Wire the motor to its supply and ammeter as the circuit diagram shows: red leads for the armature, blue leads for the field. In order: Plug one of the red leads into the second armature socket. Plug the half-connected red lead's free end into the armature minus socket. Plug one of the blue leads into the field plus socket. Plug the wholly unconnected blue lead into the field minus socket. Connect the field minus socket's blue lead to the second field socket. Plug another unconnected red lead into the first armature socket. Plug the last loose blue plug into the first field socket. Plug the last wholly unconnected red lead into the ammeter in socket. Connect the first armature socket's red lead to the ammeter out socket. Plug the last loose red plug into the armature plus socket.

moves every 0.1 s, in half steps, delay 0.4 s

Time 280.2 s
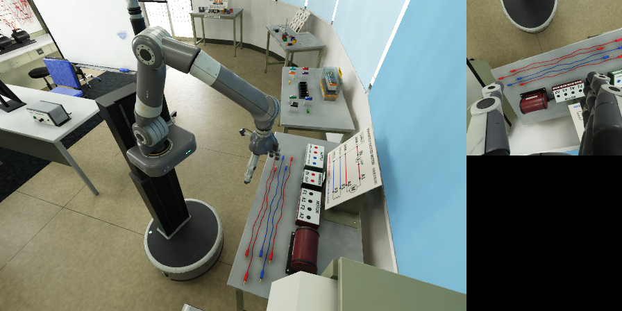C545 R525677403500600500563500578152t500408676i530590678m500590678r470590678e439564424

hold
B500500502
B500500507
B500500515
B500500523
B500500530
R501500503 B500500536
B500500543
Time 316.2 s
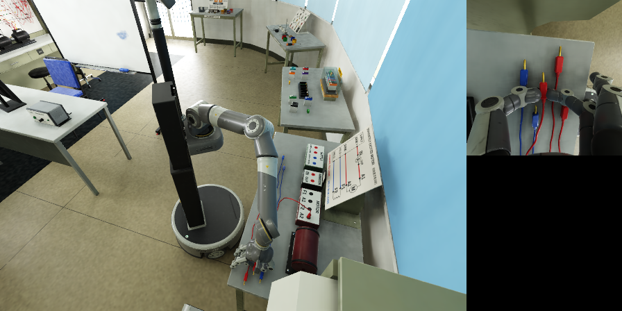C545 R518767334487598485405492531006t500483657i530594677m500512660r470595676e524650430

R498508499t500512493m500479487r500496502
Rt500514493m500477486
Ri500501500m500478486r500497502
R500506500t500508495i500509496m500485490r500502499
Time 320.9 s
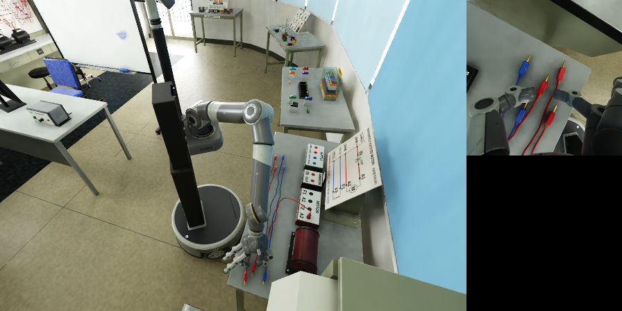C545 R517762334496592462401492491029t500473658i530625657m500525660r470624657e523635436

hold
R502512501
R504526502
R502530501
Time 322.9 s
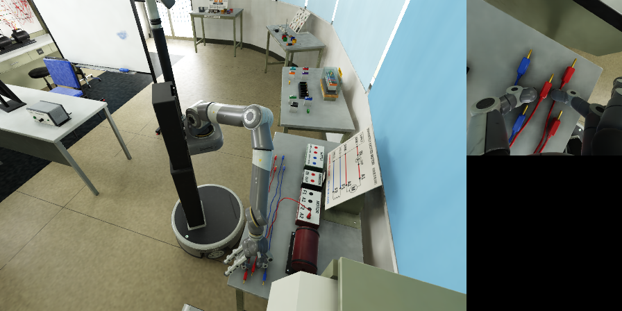C545 R517769334497592462401493490023t500476657i530625657m500522660r470624657e523639433

Rt500503501m500495500
Rt500501500m500496499
R501506503t500507497i500495505m500488494r500495504
Rt500512494i500493506m500480488r500493506
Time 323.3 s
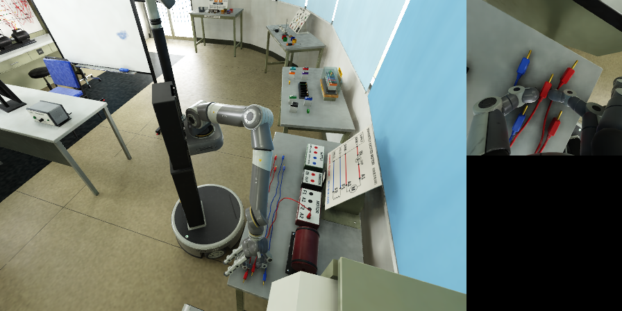C545 R517769334497592462401493490015t500479657i530625657m500517660r470624657e523639433

Rt500513493i500493506m500479487r500492506
R499502502i500492506m500479487r500492506
R499498502t500513494i500492506r500492506e495492497
R499492502i500492506r500492505e495490497
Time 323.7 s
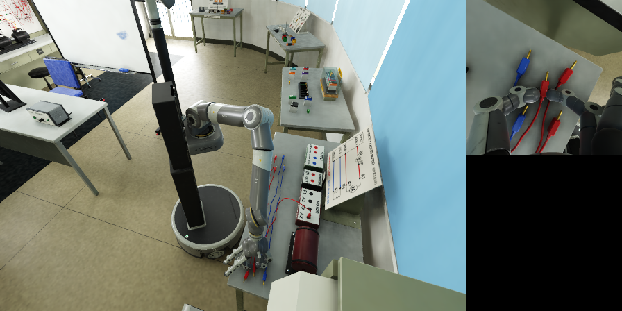C545 R517770334497592462401492490008t500481657i530623659m500513659r470622659e523639433

R500486500t500512494i500492505m500481489r500492505
R500480500t500508496i500492505m500485492r500492505
R500474500t500506498i500492505m500489495r500492505
R498474499i500492504r500492505
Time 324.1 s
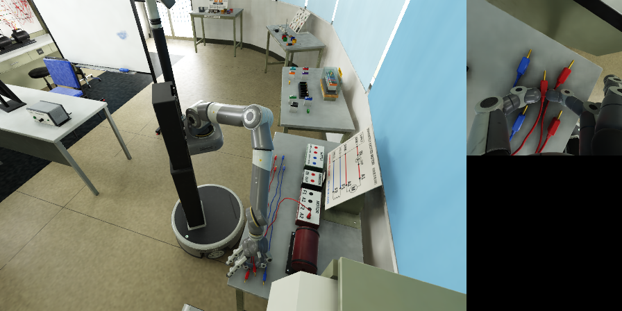C545 R517769334496592462401492490007t500482657i530613667m500512659r470612667e522638433

R498484499i500495503r500492504
Ri500497501
Ri500497501
Ri500498501r500498501
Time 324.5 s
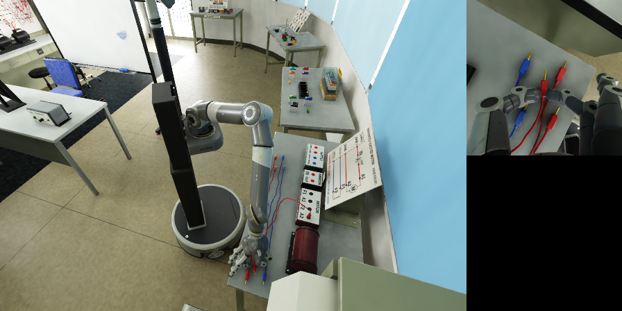C545 R517765334497592462401492490007t500482657i530603673m500513660r470602673e522636434

R501496503i500497501
R507482513
R514464530503502499500
R526456554512508499500
R534456574521512499500t500507497i500499500m500488494
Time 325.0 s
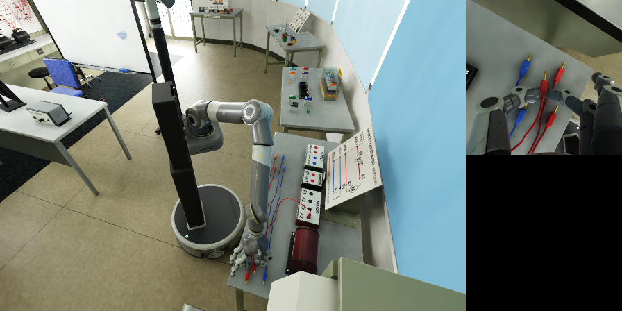C545 R517763334496592462401492490007t500482658i530598675m500513660r470596676e522634435

R541462582527516500500t500508496m500486492
R541464585532518499500t500509495m500484491
R542468587533518497500t500511494m500482489
R541470589529518497500t500512493m500480487
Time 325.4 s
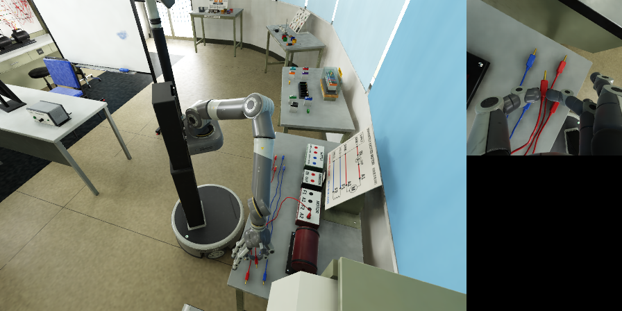C545 R520757341496594466400493493007t500482658i530595676m500513660r470595676e524629441

R545474596527516496500t500513493m500478486
R547474597528516494500
R545476596526514493500
R546478594523514494500
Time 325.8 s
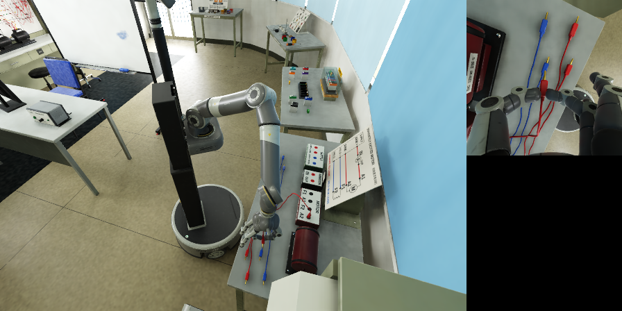C545 R529749360495599487400496504007t500482657i530594676m500512660r470595676e526624450

R549478596523514494500
R549478596524514492500
R551480592525516491500
R550482589525516491500
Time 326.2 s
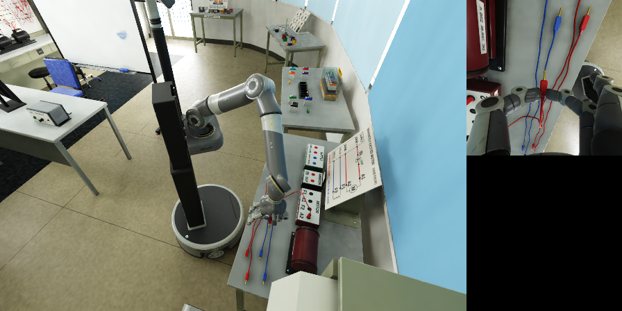C545 R539743382499600505401498516006t500482657i530594676m500512660r470595676e525617457

R551484592523514490500
R553486593523514490500
R555488594522516489500
R557490593522516489500
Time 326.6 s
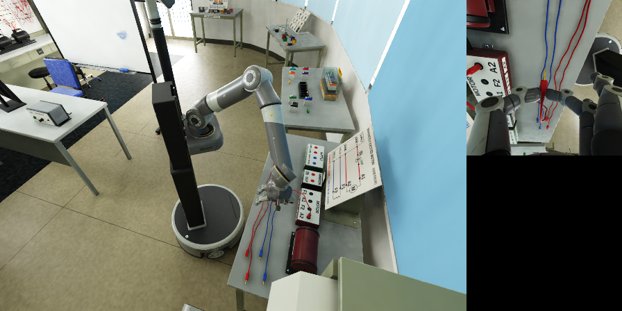C545 R550738403506597522404500527006t500482657i530594676m500512660r470595676e523611462

R563490591522514489500
R566492591520514488500
R566494591521516486500
R563496587521516486500
